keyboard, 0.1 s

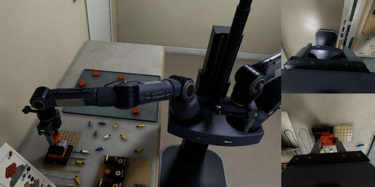R -345 806 658, 0 100 0, 12 0 99, 47. L 360 642 597, 0 100 0, -99 0 12, 110. Base. Camera 906, 2 64 77, 100 -4 0

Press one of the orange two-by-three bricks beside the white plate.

R> f1 x10
